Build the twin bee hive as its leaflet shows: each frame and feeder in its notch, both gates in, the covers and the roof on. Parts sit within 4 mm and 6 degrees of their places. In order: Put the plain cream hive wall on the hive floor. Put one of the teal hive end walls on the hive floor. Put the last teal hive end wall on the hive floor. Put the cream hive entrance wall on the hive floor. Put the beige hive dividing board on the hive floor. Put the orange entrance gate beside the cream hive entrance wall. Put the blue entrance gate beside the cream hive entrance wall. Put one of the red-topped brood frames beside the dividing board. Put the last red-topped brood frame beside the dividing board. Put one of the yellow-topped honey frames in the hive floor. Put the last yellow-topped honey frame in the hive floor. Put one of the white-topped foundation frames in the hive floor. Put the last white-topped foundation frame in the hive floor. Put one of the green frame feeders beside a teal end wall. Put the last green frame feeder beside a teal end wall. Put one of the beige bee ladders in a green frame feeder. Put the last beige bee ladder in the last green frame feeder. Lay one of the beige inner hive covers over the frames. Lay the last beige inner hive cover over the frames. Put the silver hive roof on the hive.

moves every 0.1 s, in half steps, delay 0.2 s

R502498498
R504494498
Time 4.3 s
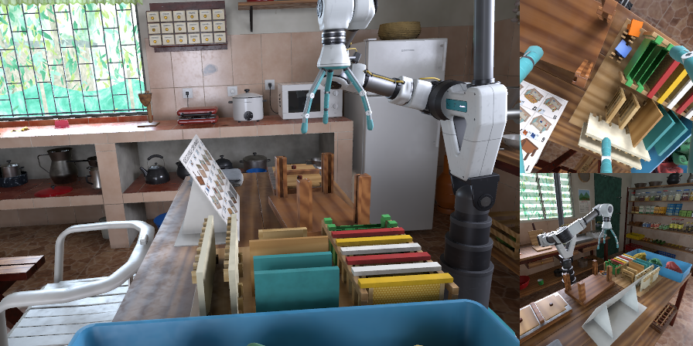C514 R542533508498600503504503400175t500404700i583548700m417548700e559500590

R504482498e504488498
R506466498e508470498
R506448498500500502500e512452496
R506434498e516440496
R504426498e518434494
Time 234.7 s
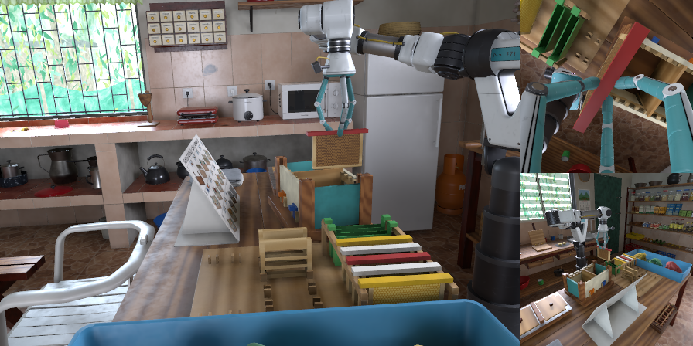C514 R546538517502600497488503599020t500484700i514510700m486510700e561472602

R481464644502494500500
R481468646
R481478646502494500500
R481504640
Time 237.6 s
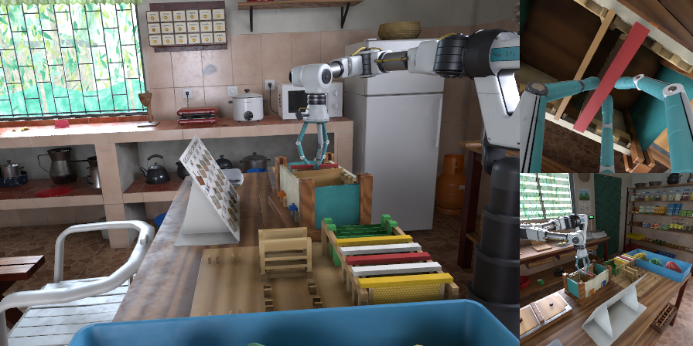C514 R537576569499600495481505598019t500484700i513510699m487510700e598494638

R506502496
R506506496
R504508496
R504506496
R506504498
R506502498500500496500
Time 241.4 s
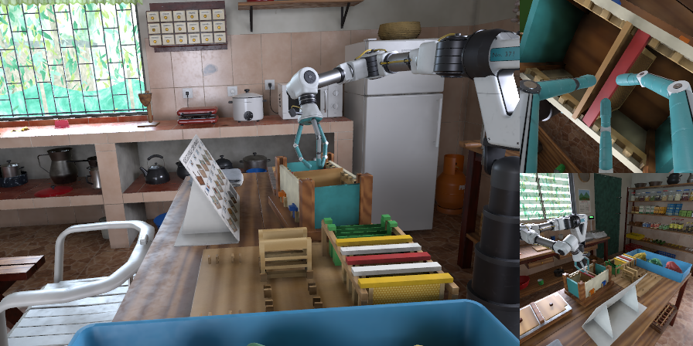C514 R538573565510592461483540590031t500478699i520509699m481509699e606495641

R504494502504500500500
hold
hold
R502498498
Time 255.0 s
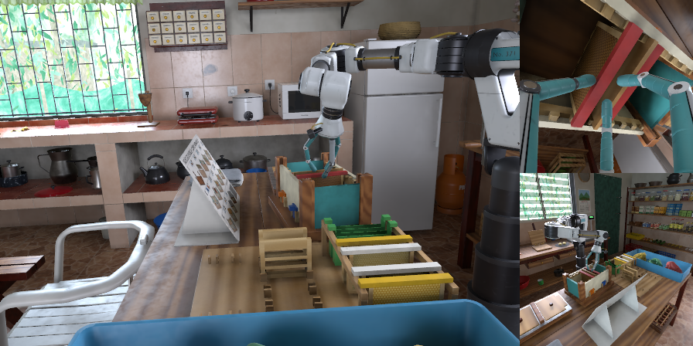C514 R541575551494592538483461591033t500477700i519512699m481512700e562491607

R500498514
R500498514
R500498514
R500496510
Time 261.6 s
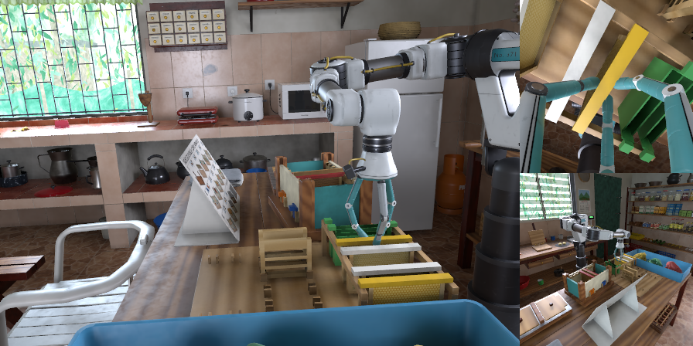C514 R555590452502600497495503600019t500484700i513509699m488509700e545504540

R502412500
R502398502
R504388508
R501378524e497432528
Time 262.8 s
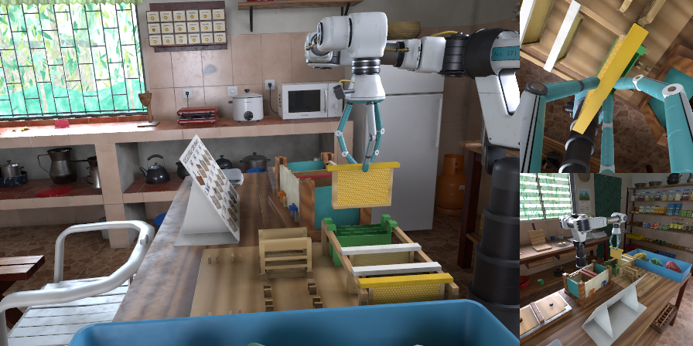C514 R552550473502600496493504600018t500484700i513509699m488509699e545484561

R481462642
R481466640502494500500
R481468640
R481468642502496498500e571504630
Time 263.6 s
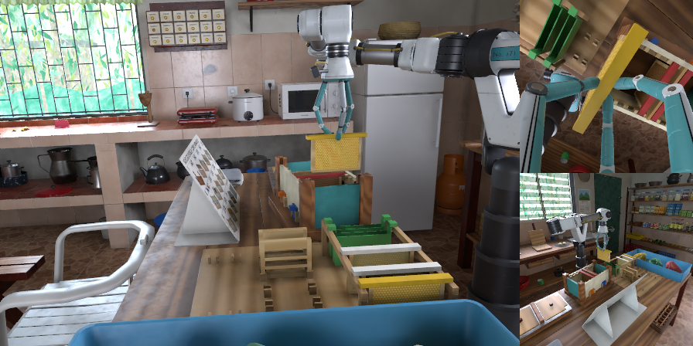C514 R545540518502600497488503599018t500484700i512509699m488509699e560484604

R481460646502494500500
R483466644
R483474642502496500500
R483500636502496500500
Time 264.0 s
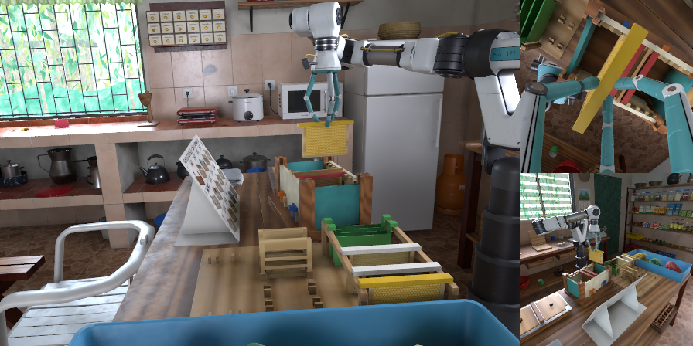C514 R541535542502600497485503599018t500484700i512509699m488509699e575485621

R483528626502496500500
R486562600502496500500
R490582570
R495582540
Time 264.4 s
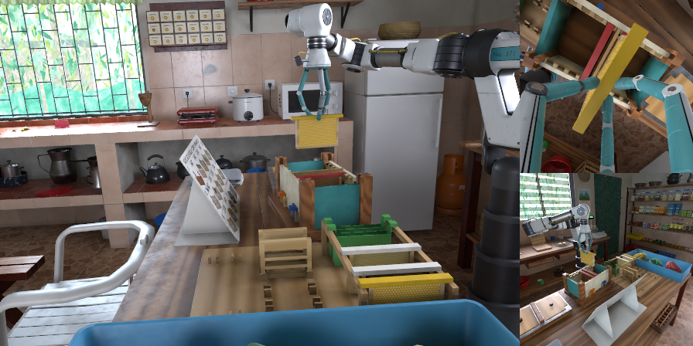C514 R538534564502600497483503598018t500484700i512509699m488509699e588489632

R498568518
R500540506
hold
hold
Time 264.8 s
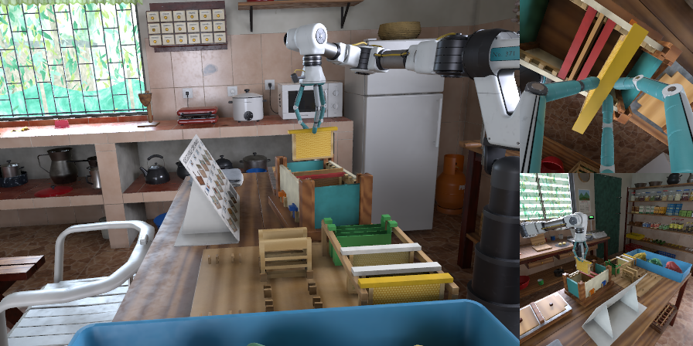C514 R536547573503600498482503598018t500484700i512509699m488509699e596491636

hold
hold
R504518498496500500500
R504542498494500500500
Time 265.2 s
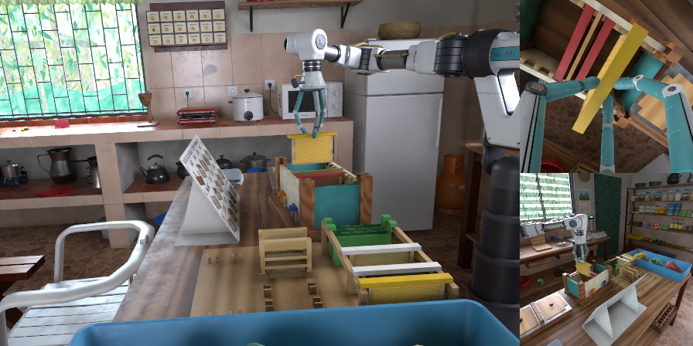C514 R536550573502600498482502598018t500484700i512509699m488509699e596491637

R506572500494500500500
R506588502
R508596500496500504500
R508594500496500508500
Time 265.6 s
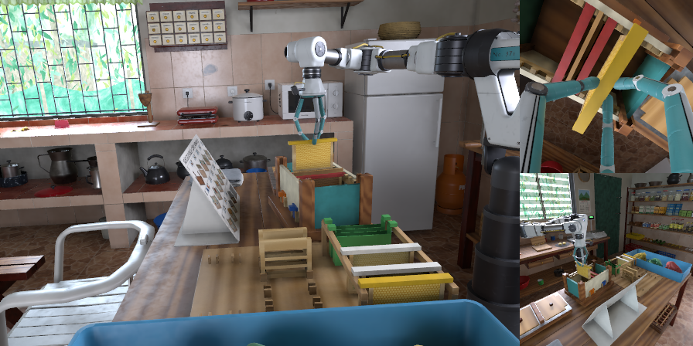C514 R536557573503600495482505598018t500484700i512509699m488509699e598492638

R506580500496500512500
R506564500498500512500
R504540500498500510500
R504518498
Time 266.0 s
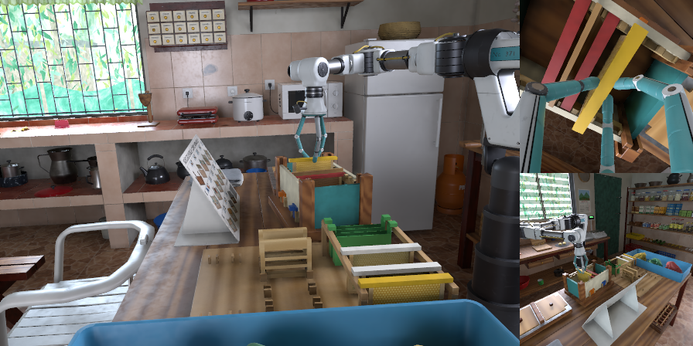C514 R536572573499600494482506598018t500484700i512509699m488509699e601493639

hold
hold
hold
hold
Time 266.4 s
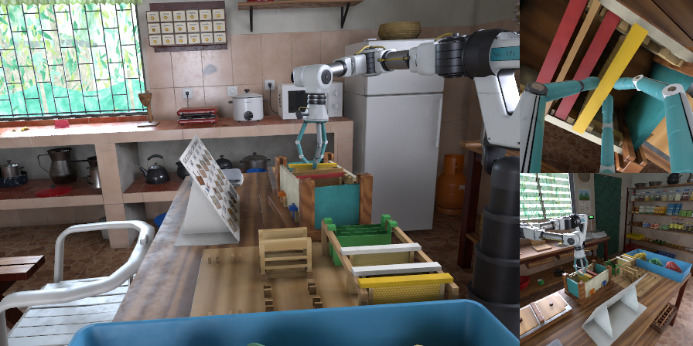C514 R536576573496600493481506598018t500484700i512509699m488509699e603493640

R502500498
R502502498
R500506498
R502506496
R504506496
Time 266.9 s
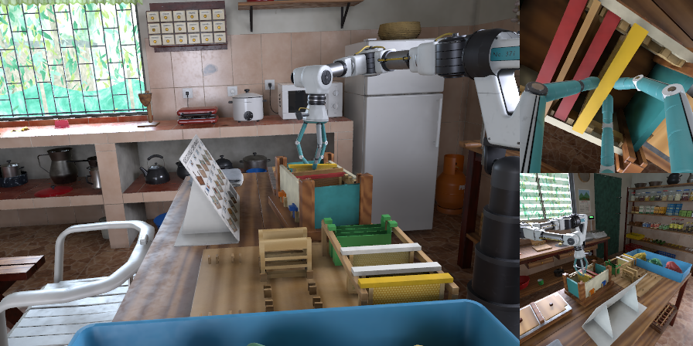C514 R536576573496600493481506598018t500484700i512509699m488509699e603493640

R508504498502502498500
R506504498502502496500
R504504498502500494500
R502506498502500492500
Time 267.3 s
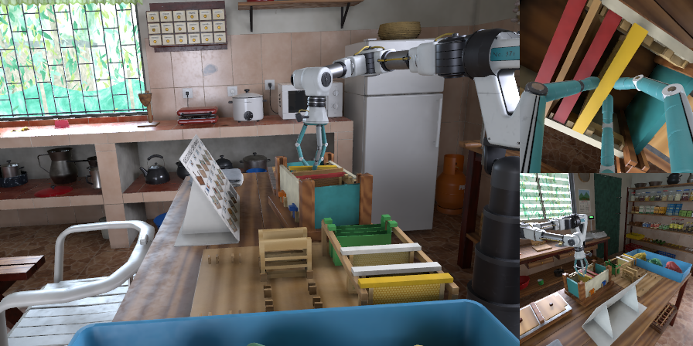C514 R536578573496600493482506598018t500484700i512509699m488509699e602493640

R502506498502500492500
R502508498502500492500
R502506498500500494500
R502504498500500496500
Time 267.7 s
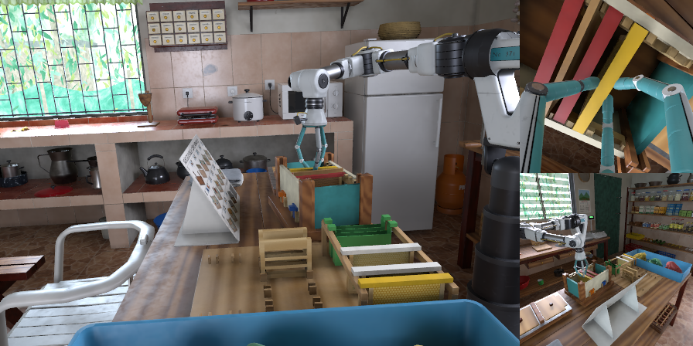C514 R537580573500600494482506598018t500484700i512509699m488509699e600493639

hold
R504496498
R504496498500500502500
hold
hold
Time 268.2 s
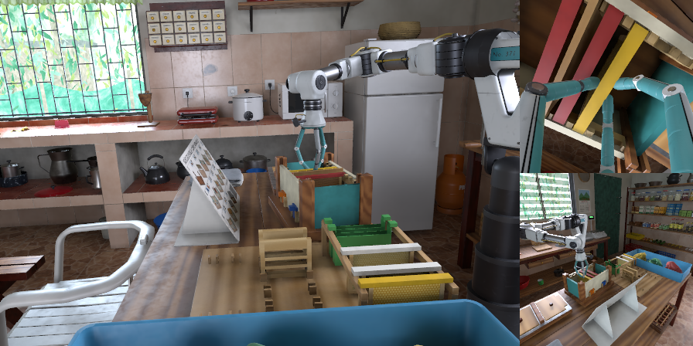C514 R537580573503600495482506598018t500484700i512509699m488509699e598494638

hold
R502496498
Rt500502499i501499500m499499500
Rt500501500
R502494498t500500499i501500500m499500500
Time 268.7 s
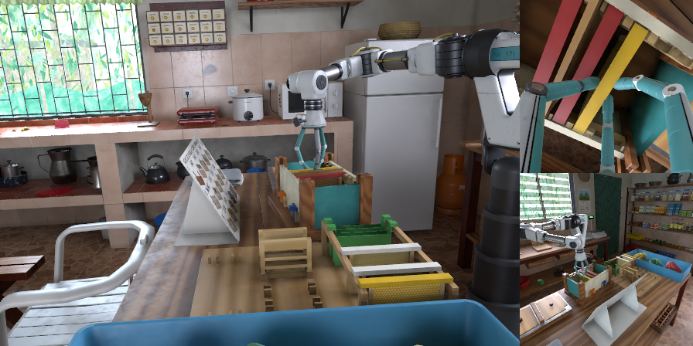C514 R537580573502600494482506598020t500483700i513510699m488510699e599494638

R502490498t500499500i501500500m499500500
R502484498t500499500i502500500m498500500
R502468500t500498500i502500500m498500500
R502454502t500496500i503501500m497501500
R504460502
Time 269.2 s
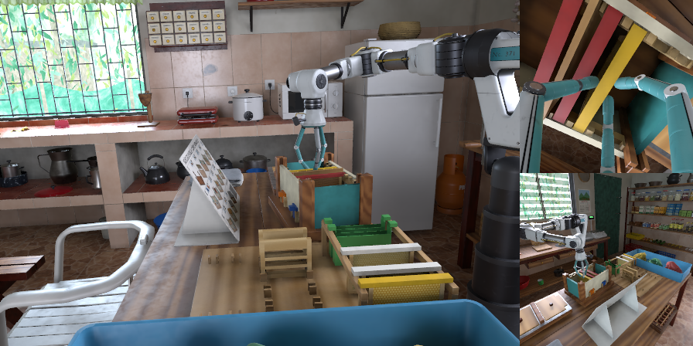C514 R536579573502600494482506598023t500482700i514511699m486511700e599494638

R502474500i501500500m498500500
Rt500500499i501499500m499499500
Rt500501499
hold
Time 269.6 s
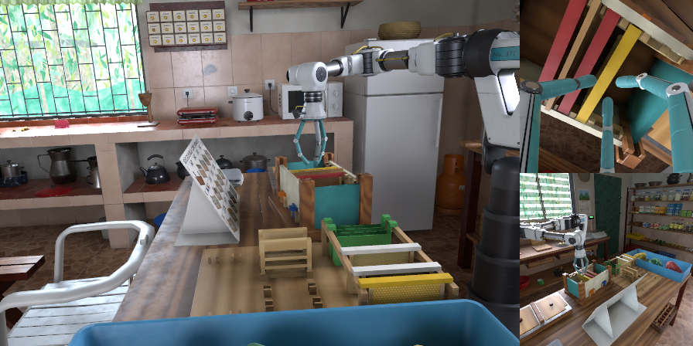C514 R536574574502600494482506598029t500478700i517512700m483512700e600493638

hold
Rm499499500
Rt500499500i502500500m498500500
R504482494t500495500i505502500m495502500
R504462488
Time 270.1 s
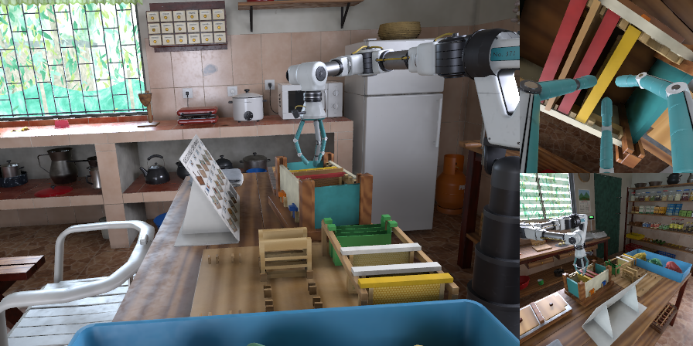C514 R536574574502600494482506598029t500479699i517511700m482510700e600493638

R507452458
R510456422500502500500
R515476384
R519492360502504498500
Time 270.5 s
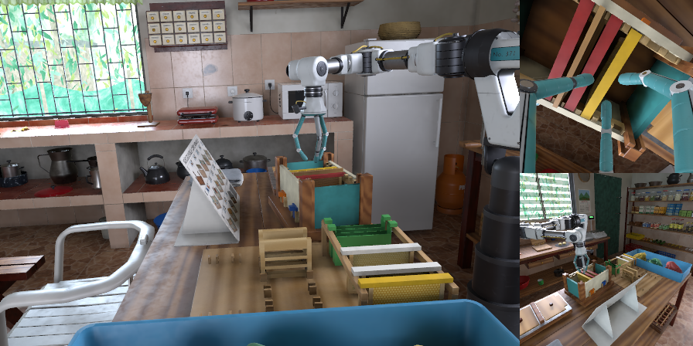C514 R537569571502600494482506598038t500474699i522513700m478513700e599493638

R523504350
R525508349502504500500e398508426
R523508348e400504418
R521508348500504500500
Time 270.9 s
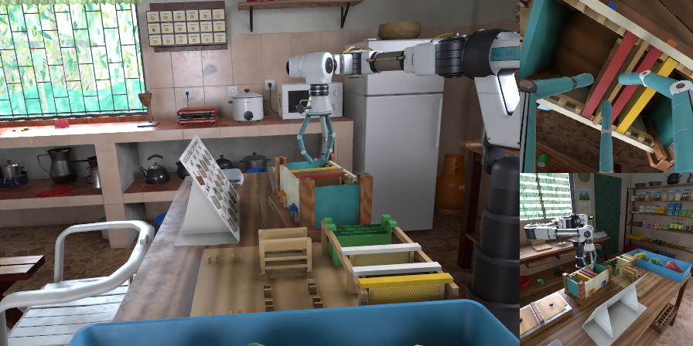C514 R539568550503600495484505599039t500474699i522513700m478513700e585494630

R523506350
R525504351500504500500
R527506351
R527508351500504500500
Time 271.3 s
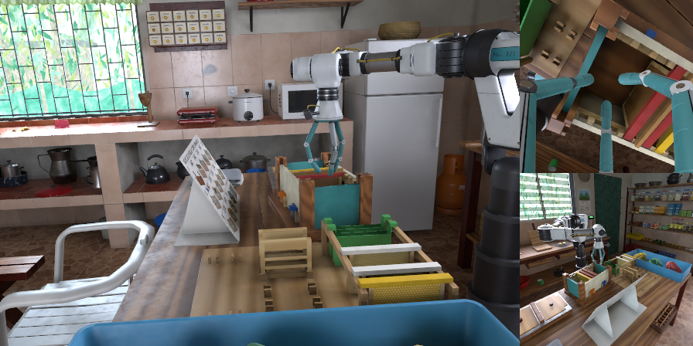C514 R542569526503600496486504599039t500474699i522513700m478513700e568495615

R525510351e429506370
R525510351500504500500e437506367
R525506351
R525504349
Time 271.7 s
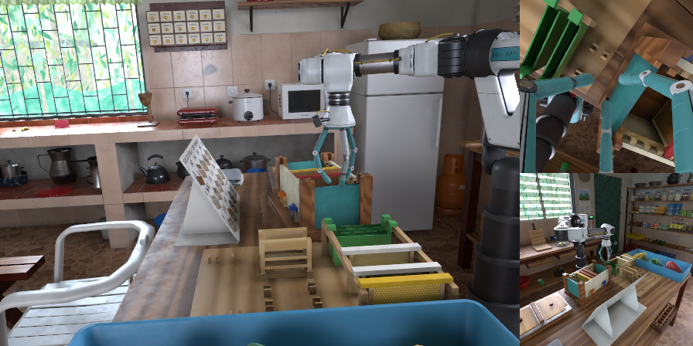C514 R546571503503600496488504599039t500474699i522513700m478513700e554497594

R523502348500504502500
R523502348
R523502348
R523504348498504500500
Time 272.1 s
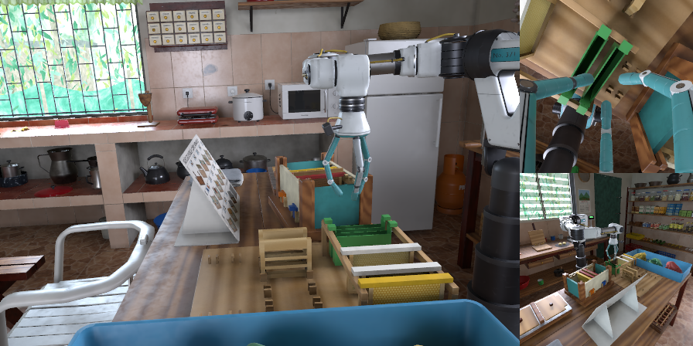C514 R549572480503600497489503599039t500474699i522513700m478513700e546497571

R523508350
R521510352500504500500
R519510352
R519508352500504502500
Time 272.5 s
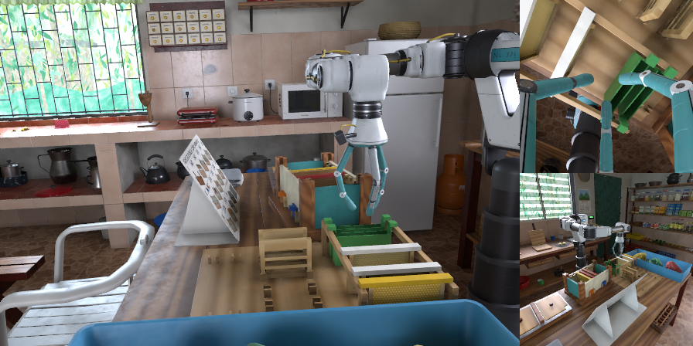C514 R552573456503600497491503600039t500474699i522513700m478513700e544499547

R523508352
R525510353498504502500
R527514359
R527518369
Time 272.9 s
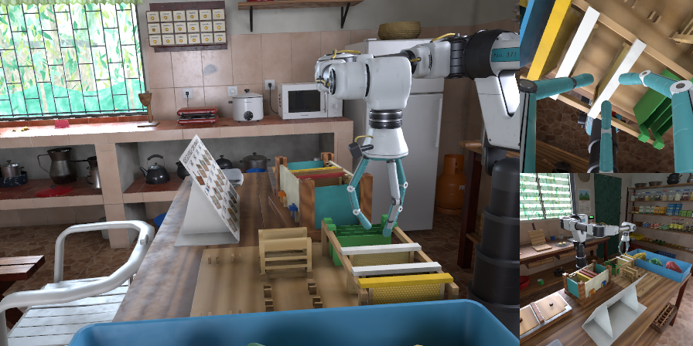C514 R555575433503600498493502600039t500474699i522513700m478513700e548500524

R522526398498502502500
R514534432
R507532466
R502522486
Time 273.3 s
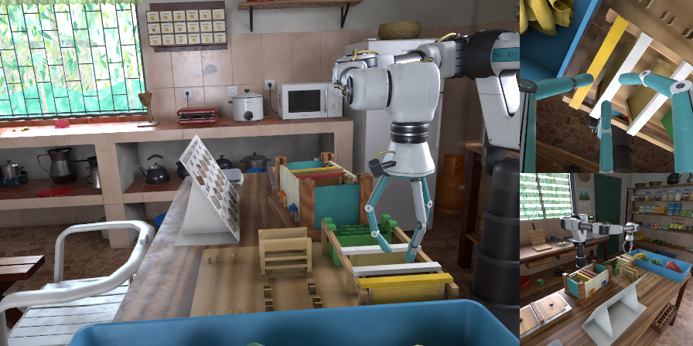C514 R558578415503600498494502600039t500474699i522513700m478513700e557502503

hold
R502502498500500500500
hold
hold
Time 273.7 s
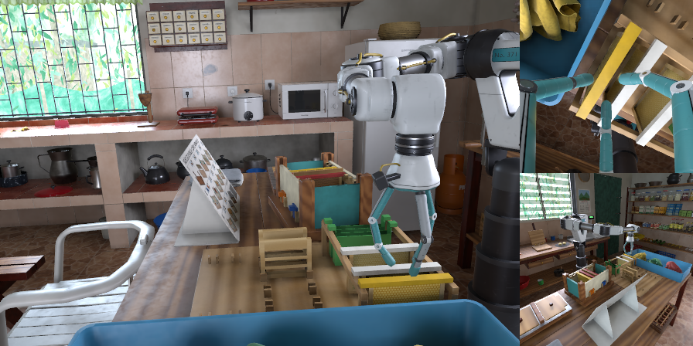C514 R559582410502600497495503600039t500474699i522513700m478513700e559504500

hold
R500514500
R498532498500502502500
R498544498
R500544498
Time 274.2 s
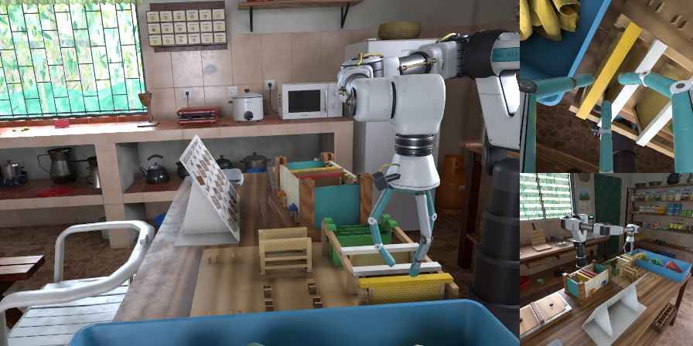C514 R559582410503600497495503600039t500474699i522513700m478513700e560504499

R502530500
hold
hold
R502500500
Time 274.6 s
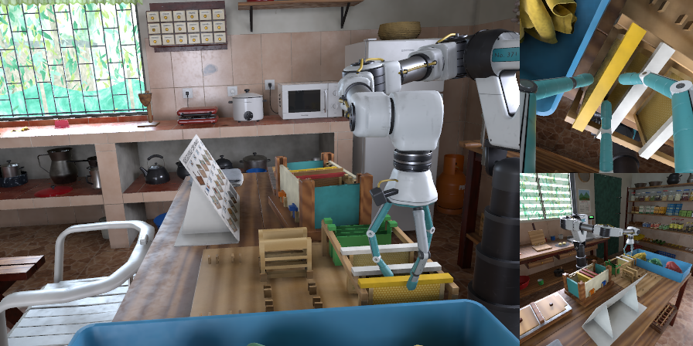C514 R558589410502600498496503600039t500474699i522513700m478513700e561507499

hold
hold
Rt500513500i491495500m509495500
hold
hold
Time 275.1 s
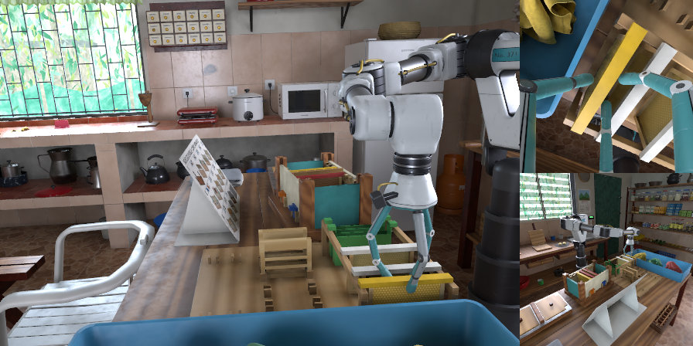C514 R558590410502600497496503600038t500475699i522513700m478513700e560508499

Rt500509499i496497499m504496499
Rt500513498i495495499m506494499
Rt500516496i494493498m507492497
Rt500518494i493490497m508489496
Rt500520492i492487496m508487495
Ri492485495m508485494
hold
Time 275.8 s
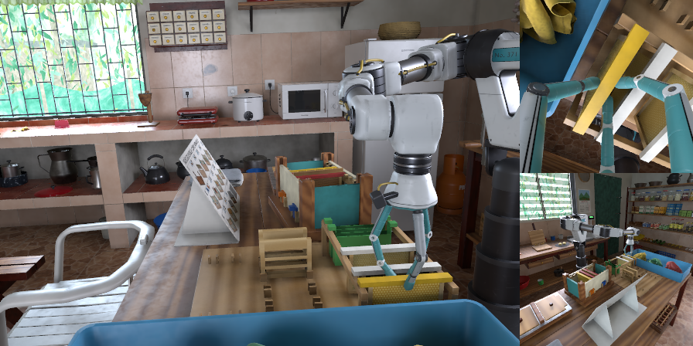C514 R558590410502600497496503600020t500485701i514510700m486510700e560508499

hold
hold
R502476498
R502452498
R502424498
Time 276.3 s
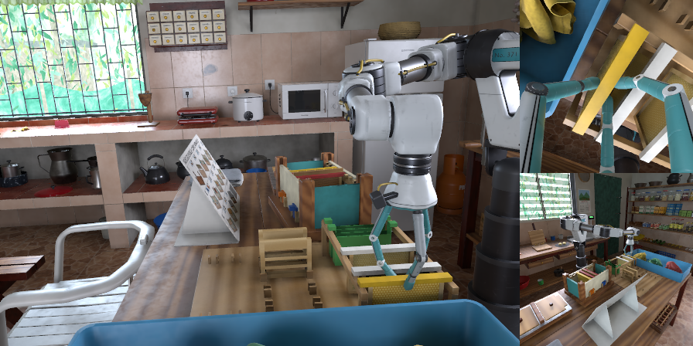C514 R558590410502600497496503600020t500485700i513510700m487510699e560508499

R502406498
R502390502
R500378508
R499368528500498500500
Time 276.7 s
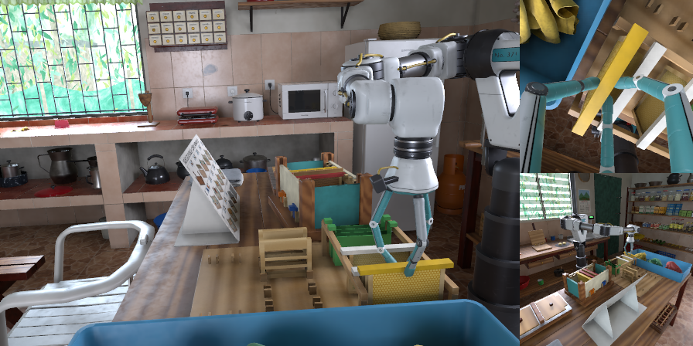C514 R558581410502600497496503600019t500484700i514510700m487510699e560503499

R499364552
R496378584500496500500
R492400612
R487432632502496500500
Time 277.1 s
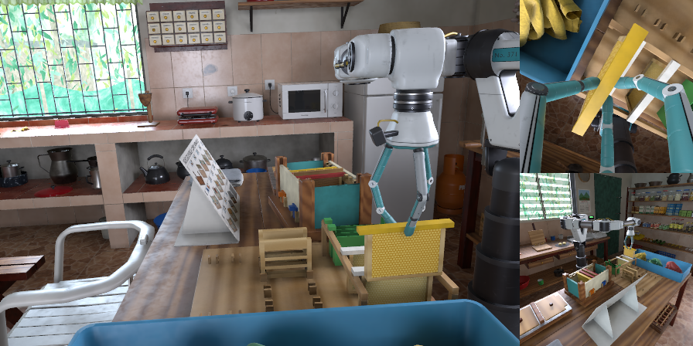C514 R557562413502600497495503600019t500484700i513510700m487510699e557493503

R485454644
R483470650502496498500
R483478652502496498500
R485482652502496498500
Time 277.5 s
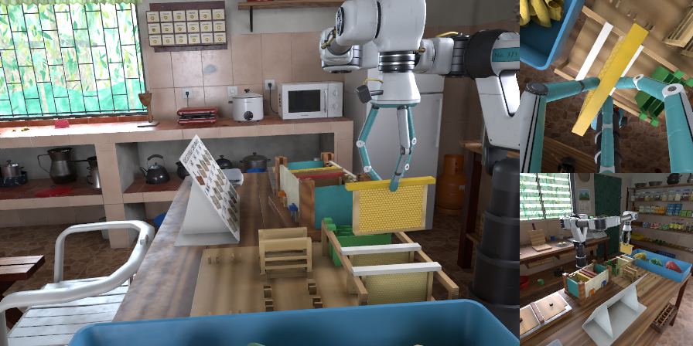C514 R555549432501600497493503600019t500484700i513510700m487510699e549487521

R487484654502496498500
R487484654502494500500
R487482656
R487482656502496500500
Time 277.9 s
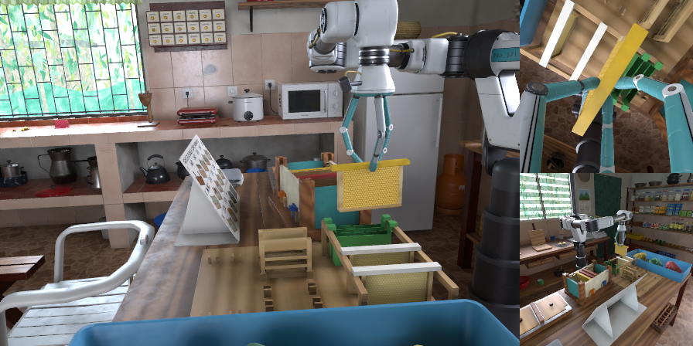C514 R552546456502600497491504600019t500484700i513510700m487510699e544487544

R489482656502496498500e525500655
R489484654502496498500e535500653
R487482652502496498500e545498651
R487482652502496500500
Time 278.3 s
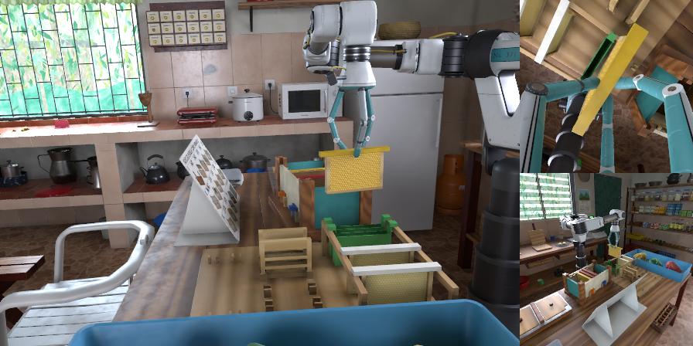C514 R549544481502600497489504599019t500484700i513510700m487510699e546487568

R487482654502496500500
R487480654502494500500
R487478654
R485480652502496500500
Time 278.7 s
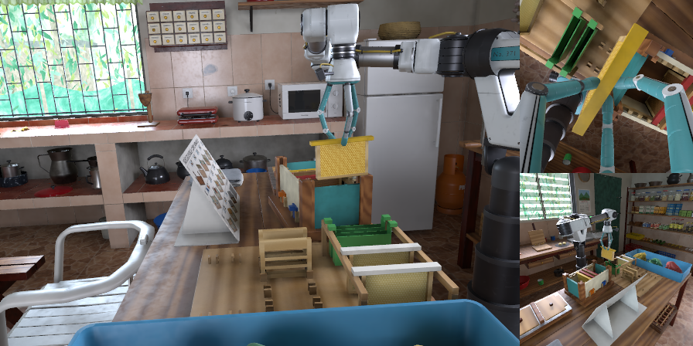C514 R546542505502600497486503599019t500484700i513510700m487510699e553487592

R487486650502496500500
R489510634502496500500
R493534614
R496552578
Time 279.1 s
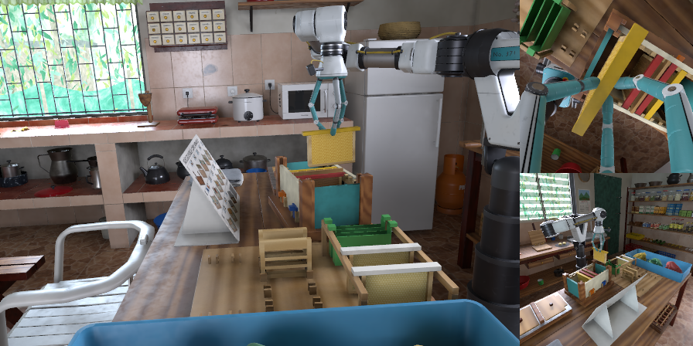C514 R543540530502600497484503599019t500484700i513510700m487510699e566489613

R499554544502498500500
R502538518
hold
hold
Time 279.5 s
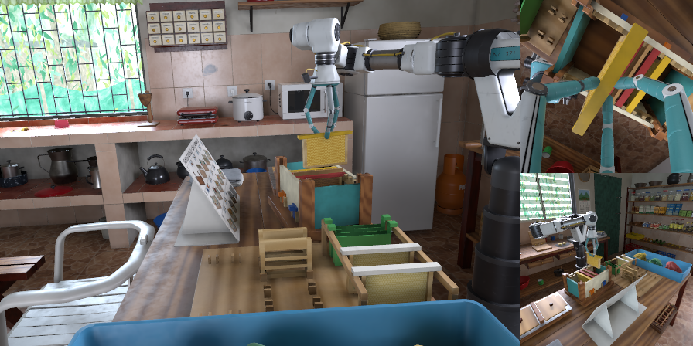C514 R542545544502600497483503598019t500484700i513509700m487510699e577491624

hold
hold
R502512500496500504500
R504528504492500506500
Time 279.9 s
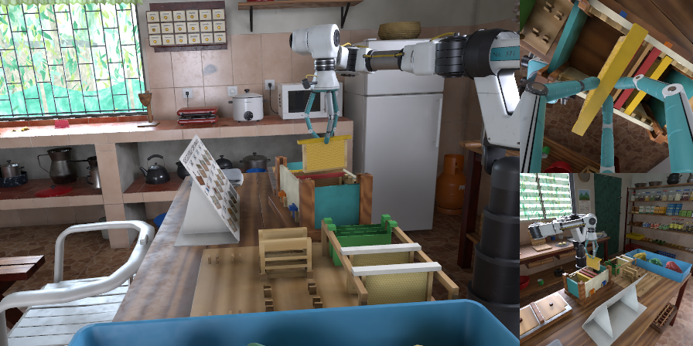C514 R542549546502600498482502598019t500484700i513509700m487510699e578492625

R504554504492500506500
R506572504
R504584502
R506588500498500502500
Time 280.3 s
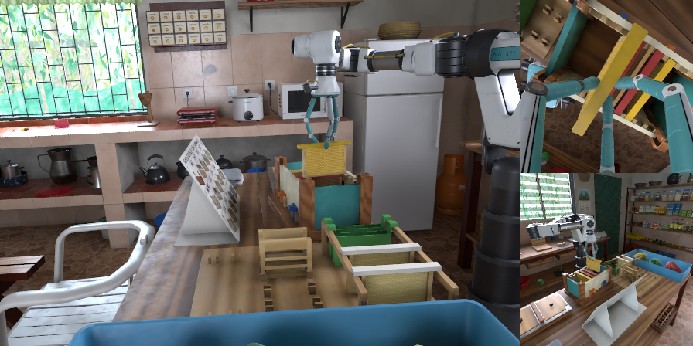C514 R542555546500600495482505598019t500484700i513509700m487510699e581493627

R506582500498500506500
R506572500498500510500
R504558498498500512500
R504546498498500512500
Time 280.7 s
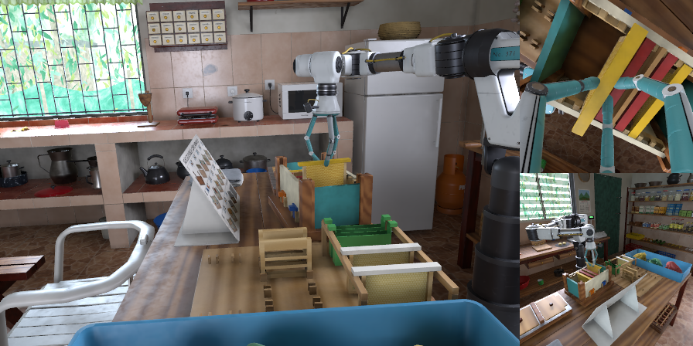C514 R542569546499600494482506598019t500484700i513509700m488510699e583495629

R502530498
R502514498
hold
hold
